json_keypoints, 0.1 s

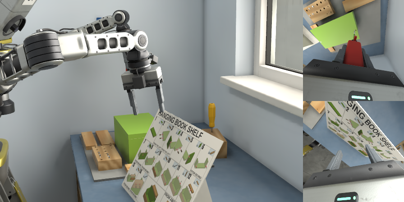R 486 -330 307, 17 0 -99, 86 -49 15, 72. L 557 271 359, 14 -9 -99, 52 85 -1, 42. Base. Camera 186 -1546 613, 24 95 -22, 97 -25 -3
{"right": {"points": [464.9, -330.1, 425.2, 446.2, -307.0, 300.2, 524.8, -352.2, 313.7]}, "left": {"points": [541.0, 281.5, 477.0, 573.3, 297.1, 358.4, 541.2, 244.4, 358.8]}, "base": [0.0, 0.0, 0.000]}

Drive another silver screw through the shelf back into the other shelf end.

{"right": {"points": [464.6, -330.4, 425.2, 445.9, -307.3, 300.2, 524.4, -352.5, 313.7]}, "left": {"points": [545.0, 286.0, 469.0, 575.4, 298.0, 350.7, 548.6, 254.1, 350.5]}}
